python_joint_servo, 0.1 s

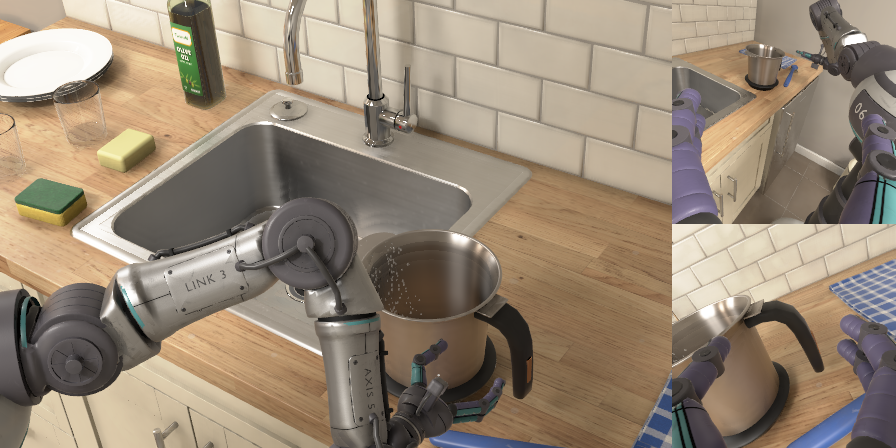R joints 165 68 -113 113 -45 115 134, 7 -558 162, 67 -74 -1, -71 -64 -30, 60, tips 0 -36 96, 8 35 97, -8 35 97. L joints 140 38 26 93 39 -82 -17, 312 91 324, -29 -95 -7, -95 28 11, 83, tips 0 50 96, 8 -49 97, -8 -49 97. Torso joints 400. Camera -745 -379 934, 80 -6 -60, -14 -99 -8
right.servo_j([2.880, 1.185, -1.978, 1.975, -0.793, 2.007, 2.344])
right.gripper.move(0.060)
right.move_thumb(0.000, -0.036, 0.096)
right.move_index(0.008, 0.035, 0.097)
right.move_middle(-0.008, 0.035, 0.097)
left.servo_j([2.448, 0.666, 0.460, 1.620, 0.675, -1.427, -0.290])
left.gripper.move(0.083)
left.move_thumb(0.000, 0.050, 0.096)
left.move_index(0.008, -0.049, 0.097)
left.move_middle(-0.008, -0.049, 0.097)
torso.move(0.400)

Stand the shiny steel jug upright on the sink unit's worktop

right.servo_j([2.958, 1.122, -2.077, 2.023, -0.860, 2.006, 2.345])
right.move_index(0.008, 0.036, 0.097)
left.servo_j([2.446, 0.666, 0.460, 1.621, 0.675, -1.425, -0.293])
torso.move(0.401)
